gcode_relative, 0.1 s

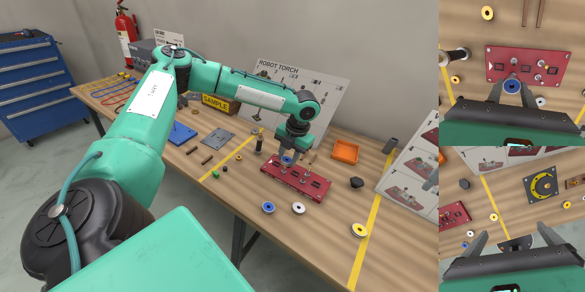R 629 -73 233, 0 0 -100, 0 -100 0, 110. L 612 299 87, -1 1 -100, 6 -100 -1, 38. Base. Head 50 40. Camera 111 66 574, 49 58 -65, 76 -64 0

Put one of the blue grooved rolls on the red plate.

T2 G91 G1 X0.7 Y-0.1 Z-3.6 A0.0 B0.0 C0.0 S0.3
